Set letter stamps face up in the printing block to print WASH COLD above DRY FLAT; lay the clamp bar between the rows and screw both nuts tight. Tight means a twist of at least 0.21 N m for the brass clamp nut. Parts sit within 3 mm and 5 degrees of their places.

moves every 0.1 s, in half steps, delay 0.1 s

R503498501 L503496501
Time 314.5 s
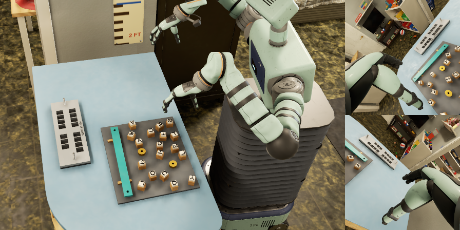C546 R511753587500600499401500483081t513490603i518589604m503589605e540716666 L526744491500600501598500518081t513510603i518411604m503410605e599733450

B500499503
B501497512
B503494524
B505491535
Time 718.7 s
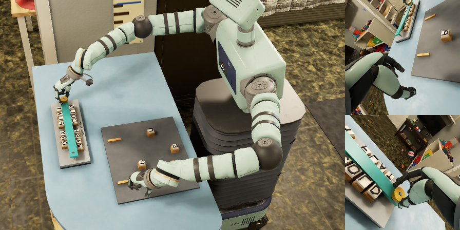C546 R413815562499600499406499466005t497526605i528551605m505537559e488764625 L497802449500600501591501458027t512488604i513433605m505464562e588738444

hold
Rt508506500
hold
Ri496495498
hold
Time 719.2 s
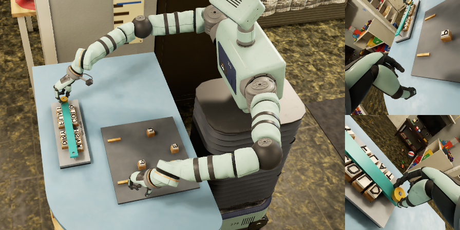C546 R413815562499600499406499466005t498526604i527551605m505537559e488764625 L497802449500600501591500458027t512488604i513433605m505464562e588738444

Rt508506500
hold
hold
Rt507508500
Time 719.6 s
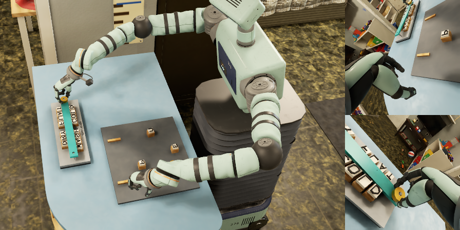C546 R413815562499600499406499466005t498526604i526552605m505537559e488764625 L497802449500600501591500458027t512488604i513433605m505464562e588738444

Rt503504500i500498499
Rt499499500i503503500
Rt498497500i504505500
Rt501495500i499507500
Rt507493500i493508500
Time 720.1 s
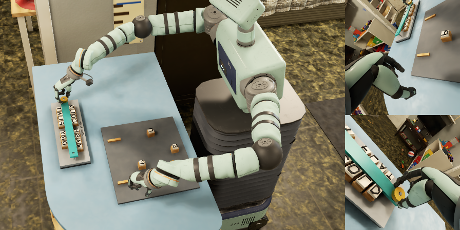C546 R413815562499600499406499466008t497525604i528554605m505537559e488764625 L497802449500600501591500458027t512488604i513433605m505464562e588738444

Rt513493500i488507500
Rt513494500i487505500
Rt499500500i500499500
Rt504498500i496500501m500500503
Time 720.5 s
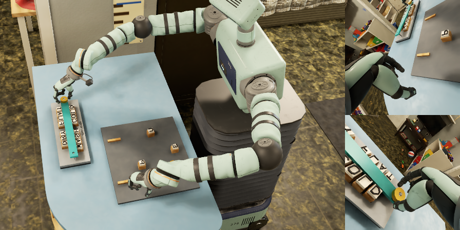C546 R413815562499600499406499466019t508518605i518562605m505537559e488764625 L497802449500600501591500458027t512488604i513433605m505464562e588738444

Rt504499500i497500501
Rm500500503
R503496503
R503494503t501499500
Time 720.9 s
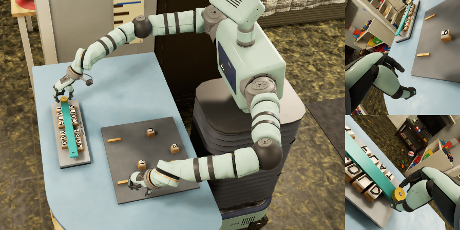C546 R413815562499600499406499466020t512517605i514563606m505537562e488764625 L497802449500600501591501458027t512488604i513433605m505464562e588738444

hold
hold
hold
Rt500506500i499493500
hold
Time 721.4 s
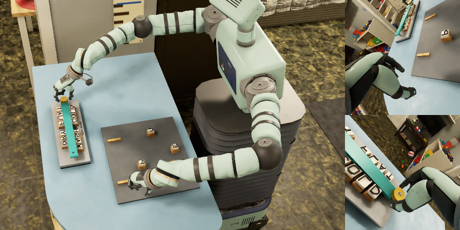C546 R413814562499600499406499466021t513516605i513563606m505537562e488764625 L497802449500600501591500458027t512488604i513433605m505464562e588738444

Rt500506500i500493500
Rt500503500i500497499
Rt500504499i501492498m500500499
Rt501509498i502488497m500500497
hold
Rm500500497
R503496503m500500497
hold
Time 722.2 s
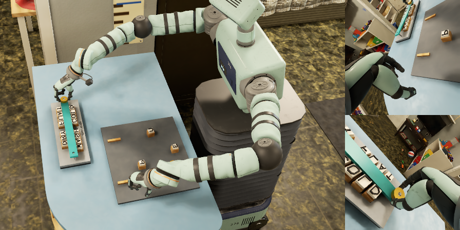C546 R413815562499600499406499466014t513521605i513558606m505537559e488764625 L497802449500600501591500458027t512488604i513433605m505464562e588738444

Rm500500497
hold
hold
Rm500500498
hold
hold
Rm500501498
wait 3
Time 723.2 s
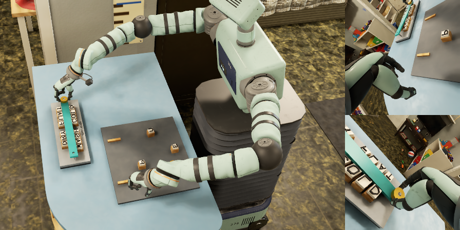C546 R413815562499600499406499466015t513520605i513558606m505538553e488764625 L497802449500600501591500458027t512488604i513433605m505464562e588738444

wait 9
Rt500505499i500494499
Rt500501500i500499500
Rt500499500i500501500
Rt500498500i500502500
Rt500498500i500502500
Rt500497500i500502500
Ri500502500
Rm500499504
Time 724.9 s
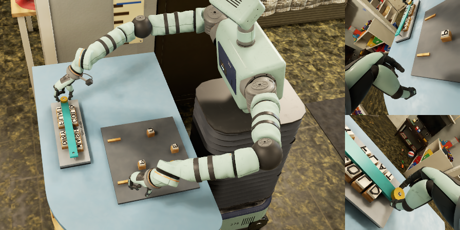C546 R413815562499600499406499466019t513517605i513561606m505538553e488764625 L497802449500600501591500458027t512488604i513433605m505464562e588738444

Rt500500499m500500505
Ri500500499m500500505
Rt500501500i500499499m500500505
Rm500500504
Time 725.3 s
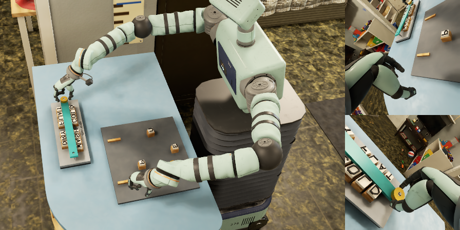C546 R413814562499600499406499466020t513517604i513562606m505537558e488764625 L497802449500600501591500458027t512488604i513433605m505464562e588738444

Rm500499504
hold
hold
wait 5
R503496503500512500500
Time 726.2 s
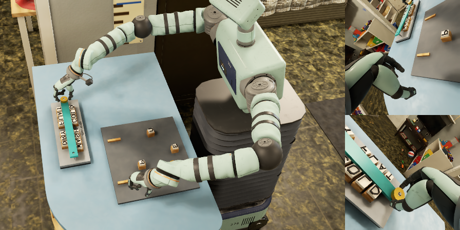C546 R413814562499600499406499466019t513517605i513561605m505536562e488764625 L497802449500600501591501458027t512488604i513433605m505464562e588738444

R503498503500536500500
R503498501500554500500
R503496501500548500500
R503496503500524500500
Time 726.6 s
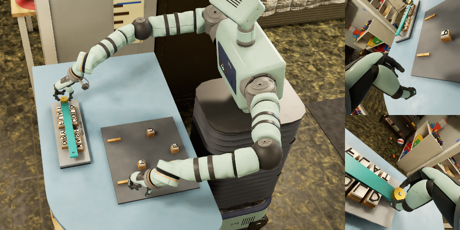C546 R413815562499600499400499494019t513517605i513561605m505536562e488763621 L497802449500600501591500458027t512488604i513433605m505464562e588738444

hold
hold
hold
hold
